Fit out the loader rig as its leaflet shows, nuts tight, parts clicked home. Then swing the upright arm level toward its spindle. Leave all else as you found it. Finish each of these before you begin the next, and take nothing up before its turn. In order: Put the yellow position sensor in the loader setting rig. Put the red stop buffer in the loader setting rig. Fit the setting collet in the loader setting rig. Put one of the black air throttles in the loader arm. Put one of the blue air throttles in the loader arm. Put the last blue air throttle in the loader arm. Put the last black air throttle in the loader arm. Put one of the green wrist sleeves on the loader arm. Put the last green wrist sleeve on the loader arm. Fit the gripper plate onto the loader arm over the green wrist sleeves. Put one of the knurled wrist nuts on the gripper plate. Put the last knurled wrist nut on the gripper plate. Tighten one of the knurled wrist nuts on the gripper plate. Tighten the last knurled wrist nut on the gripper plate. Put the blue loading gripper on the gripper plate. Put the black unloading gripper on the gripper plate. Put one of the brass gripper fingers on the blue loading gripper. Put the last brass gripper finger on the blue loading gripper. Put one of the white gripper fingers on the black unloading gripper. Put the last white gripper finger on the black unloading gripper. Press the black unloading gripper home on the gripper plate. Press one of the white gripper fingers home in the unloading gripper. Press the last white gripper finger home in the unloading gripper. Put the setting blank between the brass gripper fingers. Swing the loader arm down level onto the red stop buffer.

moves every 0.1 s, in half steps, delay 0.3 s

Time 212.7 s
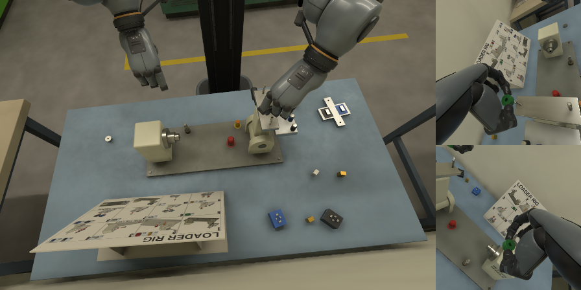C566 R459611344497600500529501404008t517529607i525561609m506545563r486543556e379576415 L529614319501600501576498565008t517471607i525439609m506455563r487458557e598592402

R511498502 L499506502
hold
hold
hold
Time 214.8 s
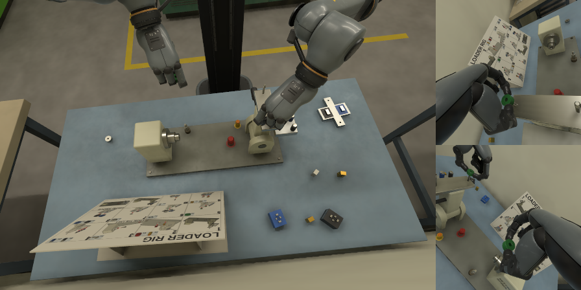C566 R466609344497600500535501406008t517529607i525561609m506545563r486543556e382579410 L529622318501600500576499566007t517471607i525439609m506455563r487458557e598596404

L502512501
L502512501
L502510501
L502510501
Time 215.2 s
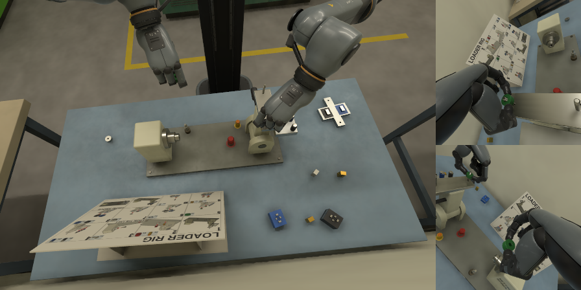C566 R466609344497600500535501406008t517529607i525561609m506545563r486543556e382579410 L529625318501600500576499566008t517471607i525439609m506455563r487458557e598597405

L502510501
L502510501
L500508500
L500508500
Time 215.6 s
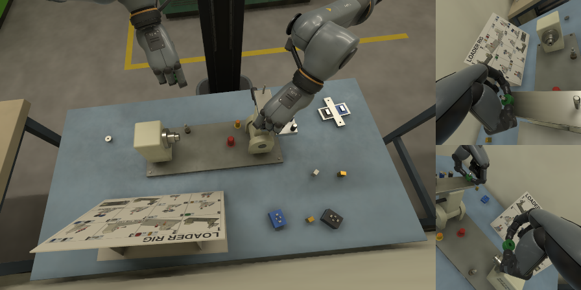C566 R466609344497600500535501406008t517529607i525561609m506545563r486543556e382579410 L529627318501600500576499565008t517471607i525439609m506455563r487458557e598598405

hold
L502504501
hold
L500500500
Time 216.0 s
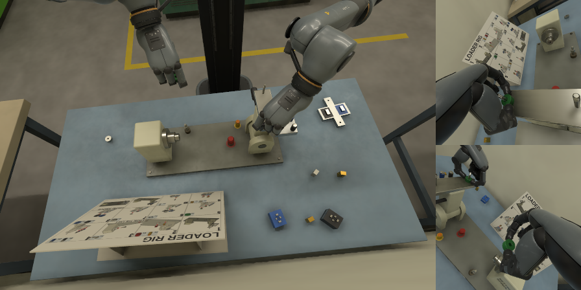C566 R466609344497600500535501406008t517529607i525561609m506545563r486543556e382579410 L529628318501600500576499566007t517471607i525439609m506455563r487458557e598598405

hold
hold
hold
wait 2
Lr500499500
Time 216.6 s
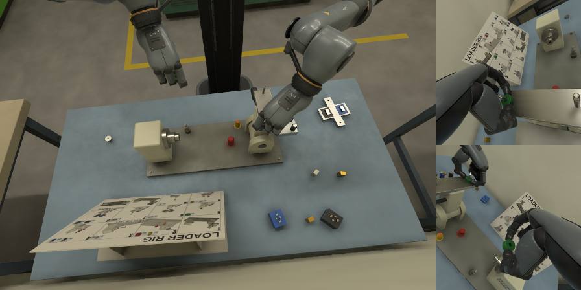C566 R466609344497600500535501406008t517529607i525561609m506545563r486543556e382579410 L529628318501600500576499566007t517471607i525439609m506455563r487458557e598598405

L502500501t501499500i500502500
Lt500501500i500499500r500501500
Lr500501500
Lt500502500i500498500
Lt500503500i500498500
Rt502503499i500495497 Lt500505500i501495500m500500501
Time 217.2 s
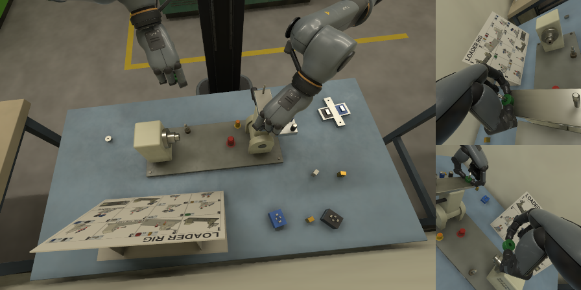C566 R466609344497600500535501406008t517529607i525561609m506545563r486543556e382579410 L529628318501600500576499566009t517472607i525437609m506455563r487458557e598598405

Lt500506500i501491500m500501505r500501505
Lt500503500i501491500m500502507
Li500493500m500501507r500500506
Lm500500506r500501505
Li500497500m500499505r500501505
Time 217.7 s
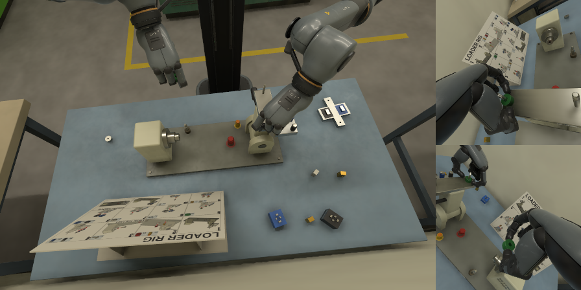C566 R466609344497600500535501406008t518529607i525561608m506545563r486543556e382579410 L529629318501600500576499566018t517478607i526431609m506456566r487459559e598598405

Lt501498500i500502500m500499502r500500502
Lt501495499i500506499m500500497r500499498
Lr500500497
Lm500500497r500500497
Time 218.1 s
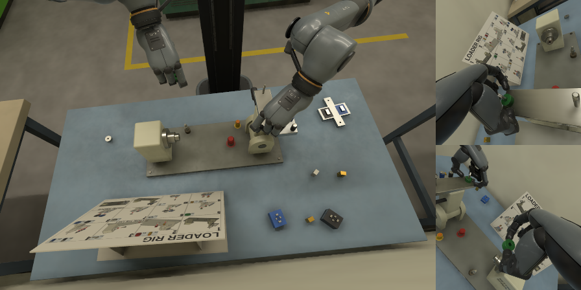C566 R466609344497600500535501406008t518529607i525561608m506545563r486543556e382579410 L529628318501600500576499566021t517478607i527425608m506456574r487460566e598598405

R502500501 L500498500t499504501i500499501m500500503r500501503
R506500501500498500500 L500496500m500500504
R515500502 L500490500r500500503
R521498500500496500500 L500486500
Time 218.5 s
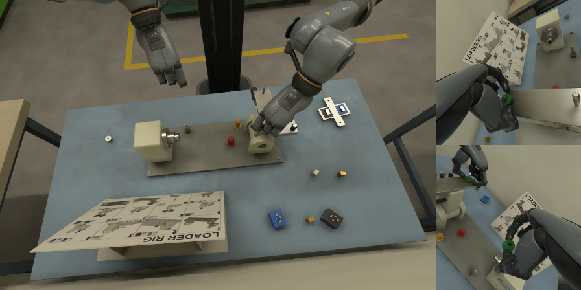C566 R466609344497600500535501406008t518529607i525561608m506545563r486543556e382579409 L529629318501600500576499566013t518474606i526431607m506456571r487460563e598598405

R525498501500494500500 L500480500
R530500501500494500500 L500474500
R540500502500494500500 L500468500
R551500504500492500500t500503500 L502466501
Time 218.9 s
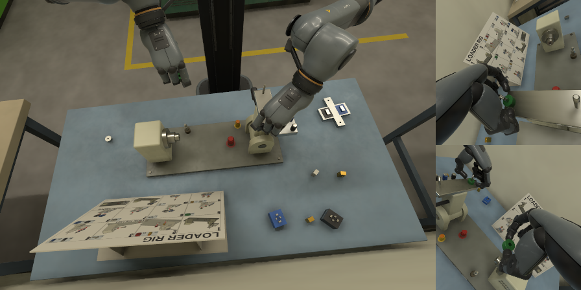C566 R470609344497600500537501407008t518529607i525561608m506545563r486543556e385580406 L529626318501600500576499566019t517478608i526430609m506456575r487460567e598597405

R562498504498488499500 L506466501500502500500
R574498504499486497500 L515466502
R579498504501486498500 L528472504500502500500
R579498504500486500500e559518451 L540478507500504500500
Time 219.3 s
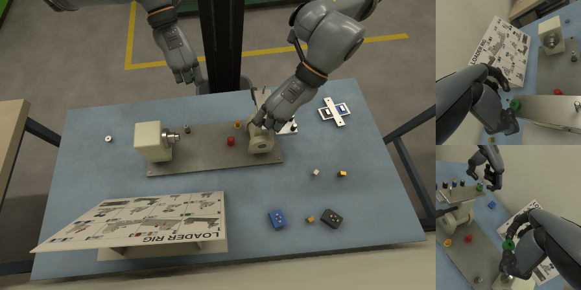C566 R479609344497600500542501409008t518528608i525561608m506545563r486543556e391583399 L529619318501600500576499565019t517478608i526430609m506456575r487460567e598595404

R578500506500488500500 L554486510502506501500
R579500504500488500500 L566490510502508501500
R577502503498488499500 L572494512500508500500
R571508502499492497500 L572496512500508500500
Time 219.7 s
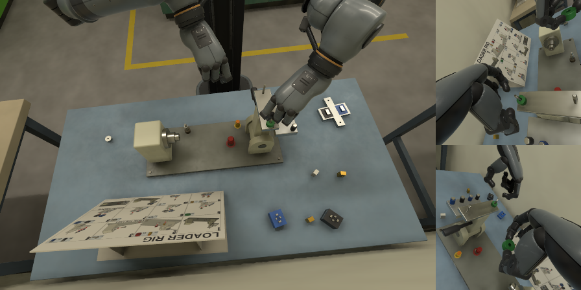C566 R496609345498600500551501414009t518528608i525561608m506545563r486543556e403586388 L536614319501600500577499563019t517478608i526430609m506456575r487460567e603592406

R567516500501496498500 L571496513500508500500
R564520498e558514480 L572496512500508500500
R557522498 L574498513500508500500
R545522498498500499500t500504498i499496499 L571496513501508498500
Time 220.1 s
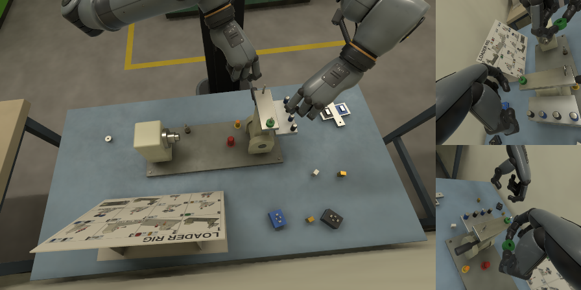C566 R512611346498600500557501418009t518528608i525561608m506545563r486543556e416587381 L551613322501600500581500559019t517478608i526430609m506456575r487460567e609591412

R531520499 L562496513503508499500
R516518500 L552494509500506500500
R506514501 L535496507500504500500
R502510501 L521496503
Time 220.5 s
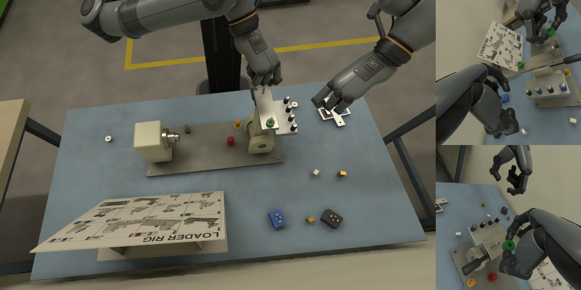C566 R524615345498600500558501418008t517528608i525561608m506545563r486543556e425589378 L567612325501600499584500554019t517478608i526430609m506456575r487460567e613589418

L511498502
hold
hold
hold
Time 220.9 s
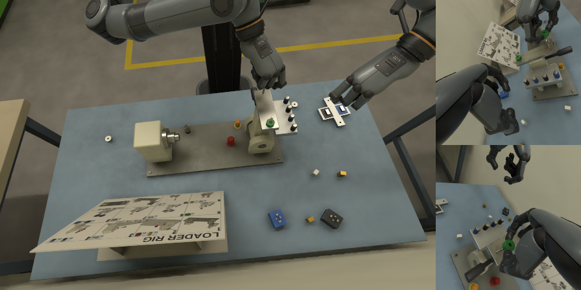C566 R525618345498600500558501418008t517528608i525561609m506545563r486543556e425590378 L574611326500600499586500551019t517478608i526430609m506456575r487460567e615588419

R500500500 L499498502500502500500
hold
R501502498 L500500500
R501504498
R498506499
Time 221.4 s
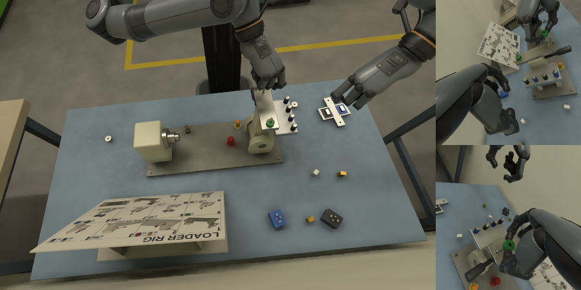C566 R525618345498600500558501418008t517528608i525561609m506545563r486543556e425590378 L574611326500600500586500551019t517478608i526430609m506456575r487460567e615588419

R498506499
R500506500
R500506500
R500508500
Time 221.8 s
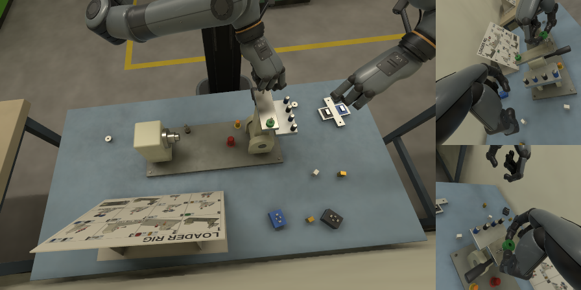C566 R525619345498600500558501418008t517528608i525561609m506545563r486543556e425591379 L574611326500600500586500551019t517478608i526430609m506456575r487460567e615588419

R500508500
R499508502
R499508502
R500510500
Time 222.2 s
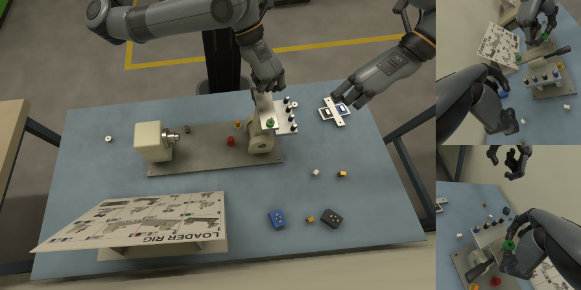C566 R525621345498600500558501418008t517528608i525561609m506545563r486543556e425591379 L574611326500600500586500551019t517478608i526430609m506456575r487460567e615588419

R500510500
R500510500
R500510500
R498512499
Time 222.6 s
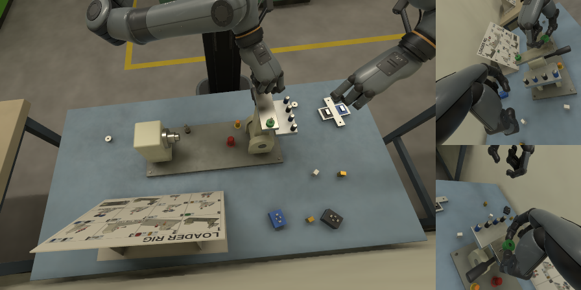C566 R525623345498600500558501418008t517528608i525561609m506545563r486543556e425592379 L574611326500600500586500551019t517478608i526430609m506456575r487460567e615588419

R497510501
R499510502
R500512500
R500512500e500512504
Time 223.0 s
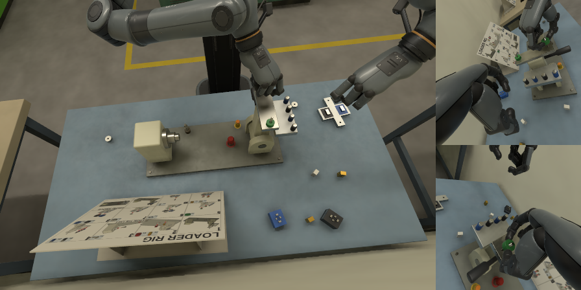C566 R525625345498600500558501418008t517528608i525561609m506545563r486543556e424593380 L574611326500600500586500551019t517478608i526430609m506456575r487460567e615588419

R500510500
R500508500
R500506500
R500506500
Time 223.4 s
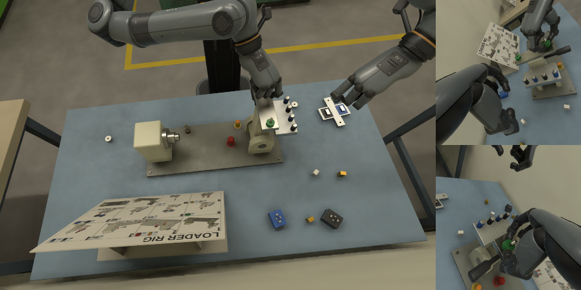C566 R525628345498600500558501418008t517528608i525561609m506545563r486543556e424595380 L574611326500600500586500551019t517478608i526430609m506456575r487460567e615588419

hold
R500502500
hold
hold
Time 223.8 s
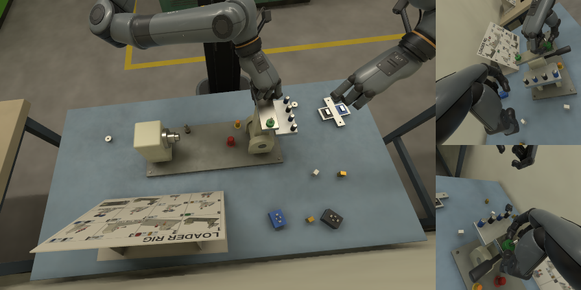C566 R525629345498600500558501418008t517528607i525561609m506545563r486543556e424595381 L574611326500600499586500551019t517478608i526430609m506456575r487460567e615588419

Rt501502499i500497498
Rt500501500i500499500
Rt500499500i500501500
Rt500498500i500501500
Rt500497500i500502500
Rt500497500i500503500
Rt500493501i501509500m500499503r500499503
Rt500492502i501510500m500500506r500498506
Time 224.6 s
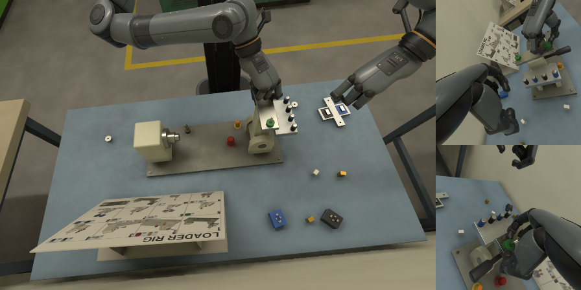C566 R525629345498600500558501418010t517527607i525562609m506545563r486543556e424595381 L574611326500600500586500551019t517478608i526430609m506456575r487460567e615588419

Rt501493501i501509501m500500506r500498506
Ri500504500m500500506r500499506
Rt500499499i500501500m500499507r500500505
Rt500504499i500497500m500499504r500500503
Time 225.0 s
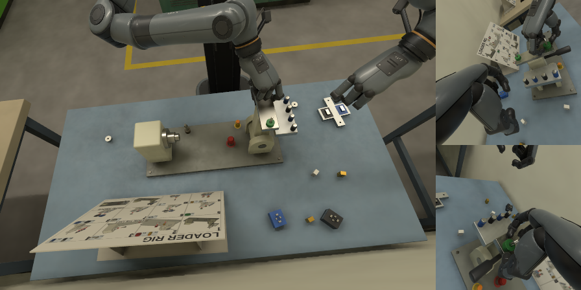C566 R525629345498600500558501418019t517521608i526570608m506545566r487541559e424595381 L574611326500600500586500551019t517478608i526430609m506456575r487460567e615588419

Rt500507498i500495499m500500498r500501498
Rt500506499m500500497r500500497
Rm500500497r500500497
Rt500498501i500502501m500499500r500499500 L502502501500498500500t500504500i500496500
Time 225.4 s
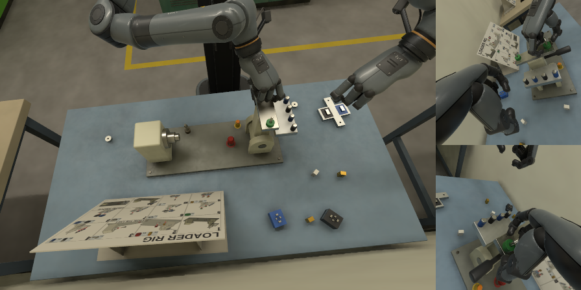C566 R525629344498600500558501418021t517520607i526571608m506544574r487540566e424595381 L574611326500600500586500551019t517478608i526430609m506456575r487460567e615588419

R499494502m500500504r500500504 L506508506500494500500t500510503i501490503
R499488502t500498501r500500504 L515520513500490500500t500514510i501485511
R500480500 L529538526500484500500t500515514i501484515
R500472500 L540550535500476500500t500516512i501487511
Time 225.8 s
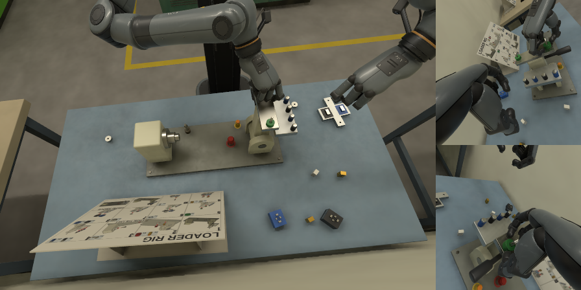C566 R525629344498600500558501418015t517524607i526568608m506544571r487540563e424595381 L574611326500600500586500551020t517479608i526429609m506456575r487460567e615588419

R500464500 L545558538500470500500t500513506i501491505
R496456500 L548564541500468500500i500493501
R488454500 L548564541500470500500e521500575
R473460498500502500500 L547564543501470498500t500502500
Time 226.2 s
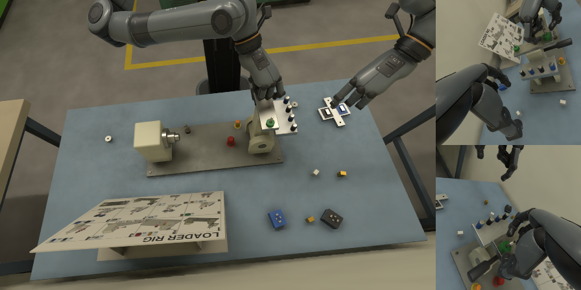C566 R525624344498600500558501418018t517522608i526570609m506544575r487540567e424592379 L581620332501600500577500564052t517500623i528407624m506456575r487460567e620591433

R451470493500504500500e464494509 L545564542501470498500i500499500
R430480489502506501500 L543566541500470500500
R415488488502506501500 L536570537500472500500
R406492487500506500500 L531574539500474500500
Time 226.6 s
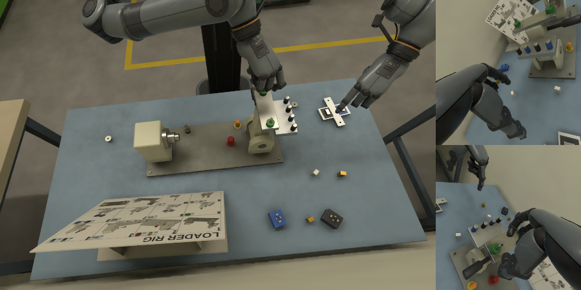C566 R521615344498600499557500418018t517522608i526570609m506544575r487540567e420589379 L592634341501600500560499580060t517506624i528402625m506456575r487460567e624591449

R406494487500508500500e427494546 L524578539500478500500
R406494487500508500500 L520578537498480499500
R405494489502506501500 L520580537498478499500
R407494490502506501500 L520580537498478499500
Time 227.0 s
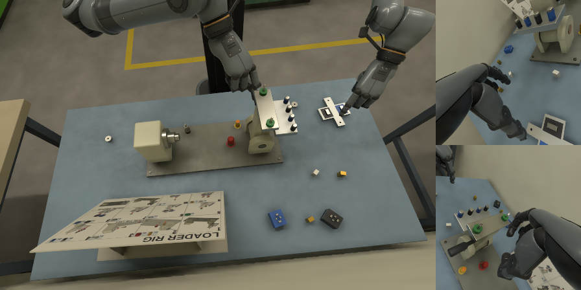C566 R502613341498600500553501415018t517522608i526570609m506544575r487540567e405587387 L600650350500600500542500591061t516507624i528401625m506456575r487460567e623594460

R414494489500508500500 L518574533498480499500
R424496491500506500500e458488545 L514564529500484500500
R447498492502504501500 L510546519500490500500
R468498495 L507526511500494500500
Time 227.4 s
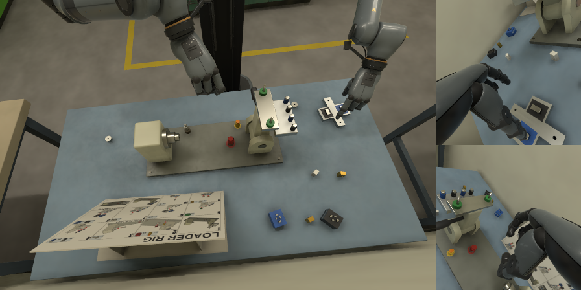C566 R482611339499600500548501412018t517522608i526570609m506544575r487540567e391583399 L604667357501600499527501596061t517507624i528401625m506456575r487460567e619600469

R486498496499502502500 L504512505500496500500
hold
R500500500
hold
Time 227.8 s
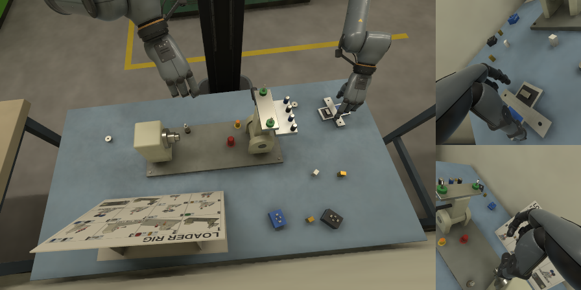C566 R471611338498600500546501411018t517522608i526570609m506544575r487540567e386582404 L606676361500600499520501598061t517507624i528401625m506456575r487460567e617604471

L500502500
L500506500
L500512500
L499518502
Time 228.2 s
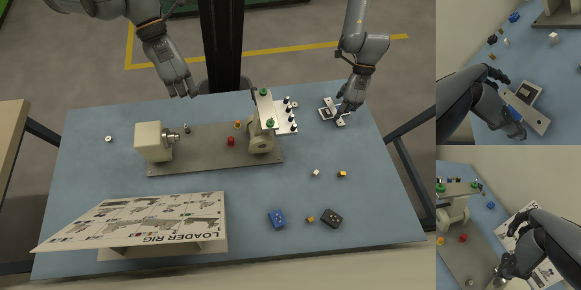C566 R471611338498600500545501411018t517522608i526570609m506544575r487540567e386582404 L606676361500600499520501598061t517507624i528401625m506456575r487460567e617604471

L499522502498502499500
L500520500
L500516500500500500500
L500510500
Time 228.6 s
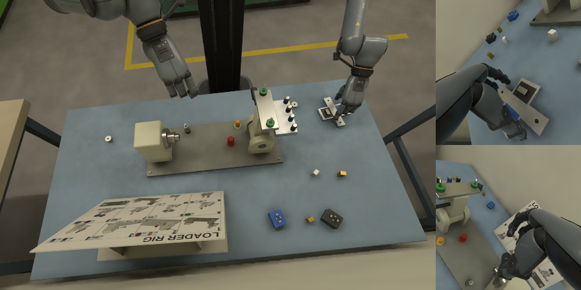C566 R471611338498600500545501411018t517522608i526570609m506544575r487540567e386582404 L606680361500600499520501598061t517507624i528401625m506456575r487460567e616606471

L500506500
hold
hold
hold
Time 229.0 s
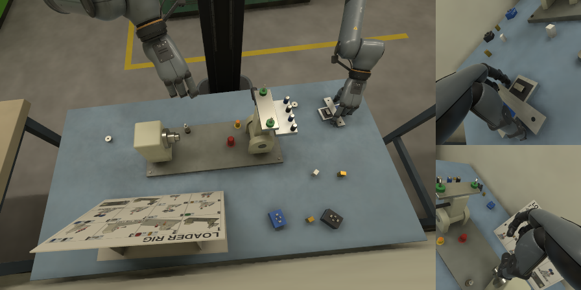C566 R471611338498600500545501411018t517522608i526570609m506544575r487540567e386582404 L606682361500600499520501598061t517507624i528401625m506456575r487460567e615607471

L500500500
hold
L500502500
hold
L500502500
L500502500
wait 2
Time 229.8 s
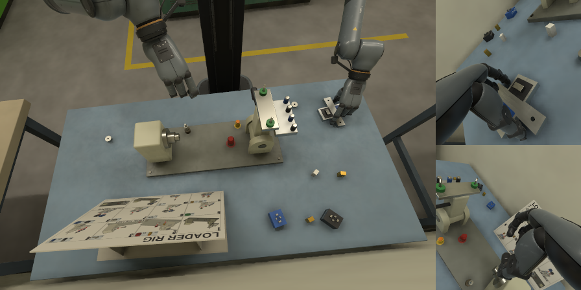C566 R471611338498600500545501411018t517522608i526570609m506544575r487540567e386582404 L606683361500600499520501598061t517507624i528401625m506456575r487460567e615608471

Lt500499500i500502500
Lt500495500i499506500
hold
Lt500496500i499505500
Lt500496500i499505498
Lt500496499i499505496
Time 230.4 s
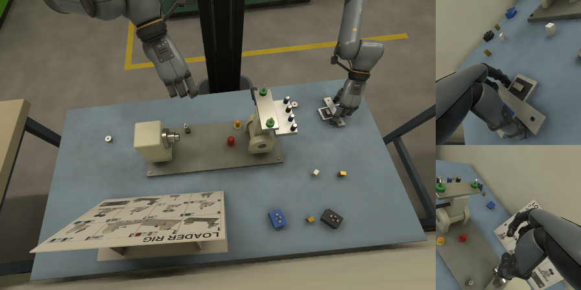C566 R471611338498600500545501411018t517522608i526570609m506544575r487540567e386582404 L606683361500600499520501598056t517503624i528406625m506456575r487460567e615608470

Lt500496499i500506494
Lt500495496i500505493
Lt500494494i500501498
Lt500495493i500498502
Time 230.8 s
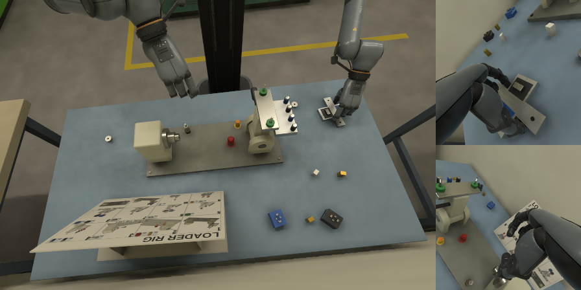C566 R471611338498600500545501411018t517522608i526570609m506544575r487540567e386582404 L606683361500600499520501598046t517498623i527414621m506456575r487460567e615608470

Lt500496495i500499502
Lt500495503i499508498m500500499r500500499
Lt501490504i499515496m500500497r500500497
L500502500t501485502i499517495
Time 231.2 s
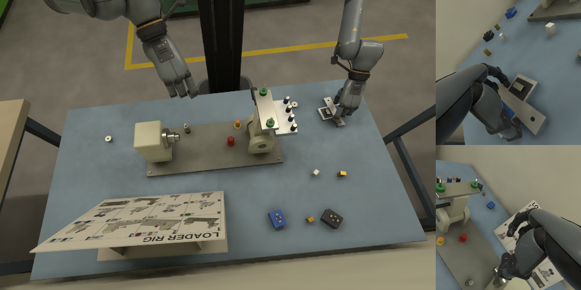C566 R471611338498600500545501411018t517522608i526570609m506544575r487540567e386582404 L606683361500600499520501598041t517492616i527413620m506456575r487460567e615608471

Lt501483499i499513497m500500497r500500497
Lm500500497r500500497
Lt501484498m500500497r500500497
L500504500m500500497r500500497
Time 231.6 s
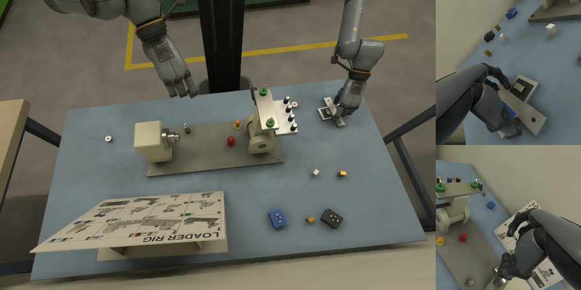C566 R471611338498600500545501411018t517522608i526570609m506544575r487540567e386582404 L606682361500600498520501598037t517492620i527419617m506456572r487460564e615608471

L500502500m500500497r500500497
hold
Lm500500497r500499498
R500500500
